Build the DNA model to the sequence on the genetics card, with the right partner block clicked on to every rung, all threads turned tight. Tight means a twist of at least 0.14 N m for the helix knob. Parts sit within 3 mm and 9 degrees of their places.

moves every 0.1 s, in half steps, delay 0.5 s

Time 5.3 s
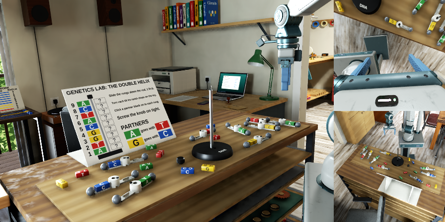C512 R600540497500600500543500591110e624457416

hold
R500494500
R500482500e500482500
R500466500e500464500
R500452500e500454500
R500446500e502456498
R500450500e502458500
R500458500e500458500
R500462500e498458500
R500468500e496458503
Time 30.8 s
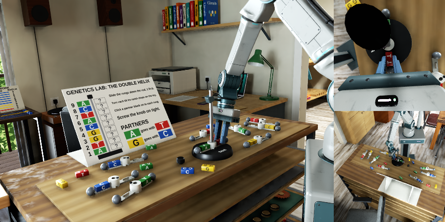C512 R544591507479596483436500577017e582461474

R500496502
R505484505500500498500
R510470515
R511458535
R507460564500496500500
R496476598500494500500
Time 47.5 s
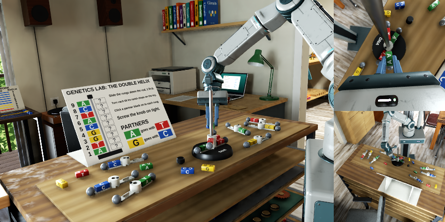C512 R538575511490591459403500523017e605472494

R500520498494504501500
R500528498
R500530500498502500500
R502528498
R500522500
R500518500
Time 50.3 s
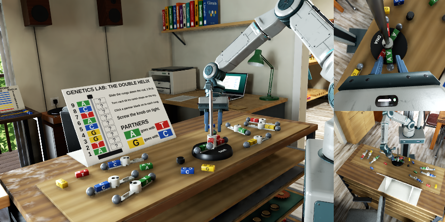C512 R540579513486590458406500533036e607474496

R535506501501606496500
R535508503501604496500
R537510503501604494500
R535510501499602494500
R533508501497598496500
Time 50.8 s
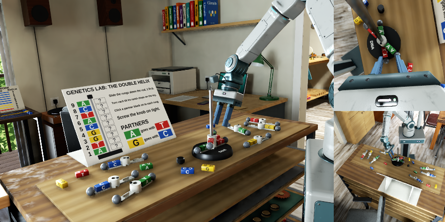C512 R548576514464592484460500592036e614458481

R533508503497594496500
R531508504497590496500
R526508500497584496500e421496455
R526508500496584499500e421504459
R531510502496588499500e414510462
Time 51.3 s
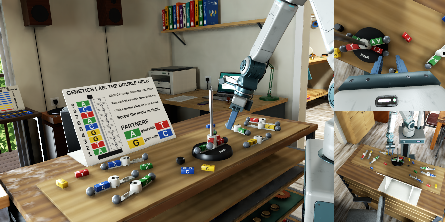C512 R557578514470594517551501586036e605449466

R531512502496592499500e407518461
R533514501494598499500
R533514501494602501500
R531510504496596501500
R529510502496584501500
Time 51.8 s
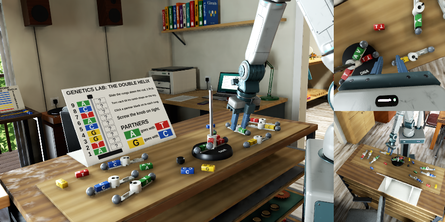C512 R565581515492595530597501523036e584449455

R522508501498564500500
R516506502498544500500
R510504501498528500500
R506502501500518502500
hold
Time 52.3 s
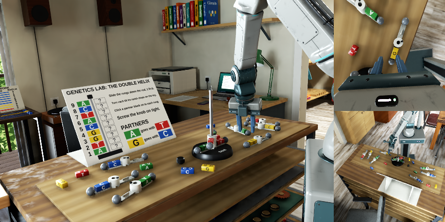C512 R574584516516596522581500441036e563457448

R502500500500502500500
hold
hold
hold
R504514497
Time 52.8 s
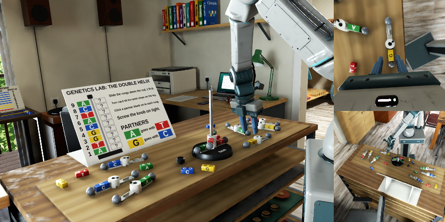C512 R576585516520597517563501423036e558461449

R505530495
R506542497
R502546500
R500538500
R498526500
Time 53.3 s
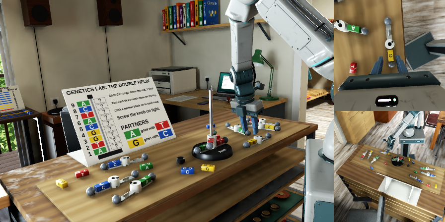C512 R576586516520597517563500423036e558461449

R500512500
R500504500
hold
hold
R500500500500500500464
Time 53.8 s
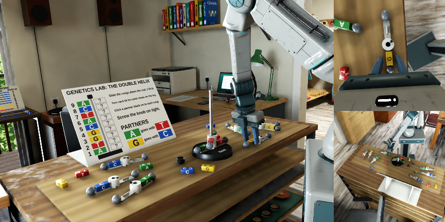C512 R577596515520597516563500423036e556466456

hold
hold
hold
hold
hold
R500484500
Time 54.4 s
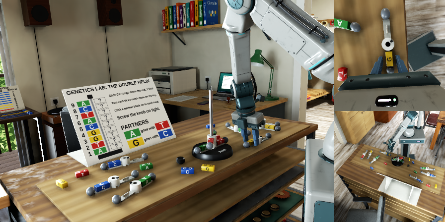C512 R577596515520597516563500423017e556466457

R498466498500498500500
R491434493500490500500
R482410486500480498500
R469392480500466498500
R456386474500456500500
R447384471500450500500
R445386470500448498500
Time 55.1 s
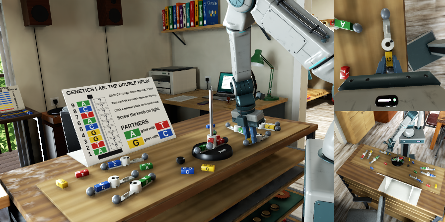C512 R577591515520597517564500423017e558462451

R439390469500448498500
R435394467500448498500
R430396466500448500500
R426400464500446500500
R419412457500446500500
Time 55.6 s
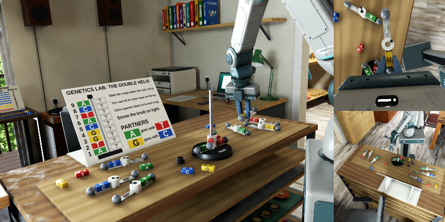C512 R566562509512597523587501451017e576446429

R412430448500446498500
R415458446500450500500
R426482448500458500500
R446500461500468500500
R463506471500478500500
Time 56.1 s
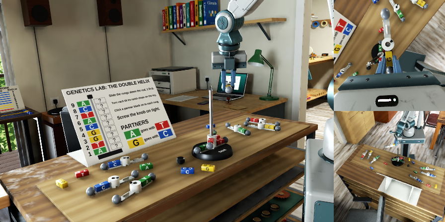C512 R548535500500596526600500498017e601438425

R479506481498488502500
R490504489500494502500
R497502496500498500500
hold
hold
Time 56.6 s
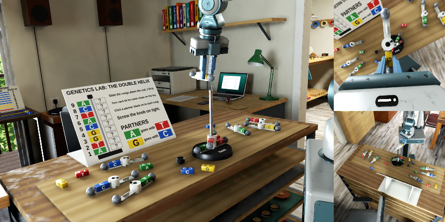C512 R529528487492597525594499535017e600439424

hold
hold
hold
R511502506
R524502511
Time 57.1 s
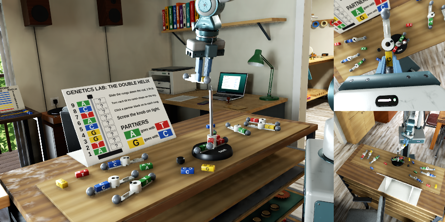C512 R527528485490597524592500539017e599439423

R535502515
R539502519
R539504519
R537506517
R530512512
R522518509
R511522504
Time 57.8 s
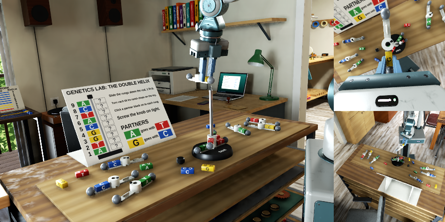C512 R532529488490597524592500539017e605438426

R504524501
R500524500
R498526500
R498524500
R500520500
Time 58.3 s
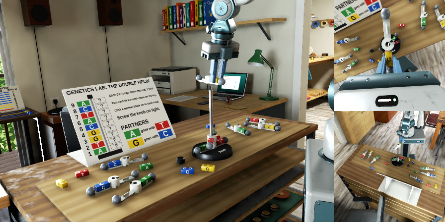C512 R540532491490597524592500539017e609438428

hold
R502504500
hold
hold
R500516500
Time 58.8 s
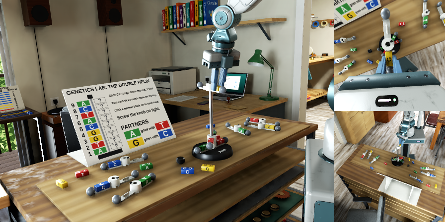C512 R540539491490597524592500538017e603438426

R500538500
R498568498
R498590498
R498604500
R498604500
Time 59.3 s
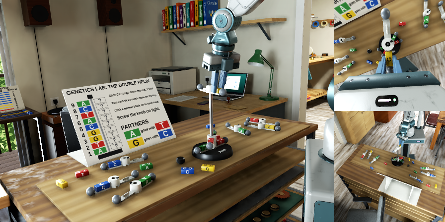C512 R540541491490597524592500539017e601438425

R498590500500498502500
R498574500
R498554500
R498538500
R498524500
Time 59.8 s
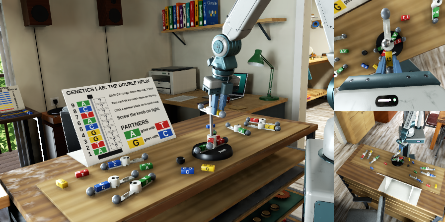C512 R540564491491597524592499538017e580444426

R498516500
hold
hold
hold
R498498500500500500519
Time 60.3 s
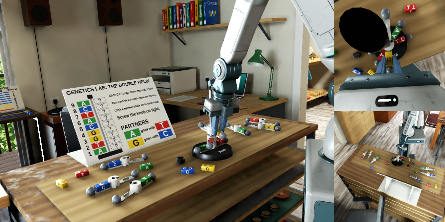C512 R541578491490597524592500539017e571449433

hold
R500500498
hold
R502492498
R503476492
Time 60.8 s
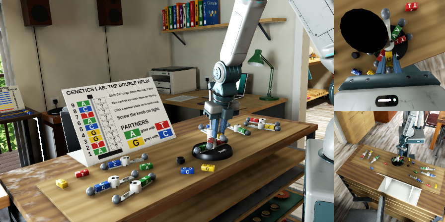C512 R540579491490597524592500538031e570449434

R499462480500494500500
R489454467500482500500
R465466457500464500500
R437492445500444500500
R420522437502428500500
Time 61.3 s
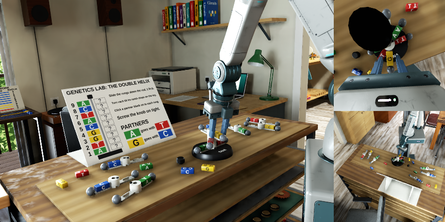C512 R540577491490597524592500539036e572448432

R415544432502422500500
R421552433500424500500
R432548439500432500500
R446538451500448500500
R461526465498462502500
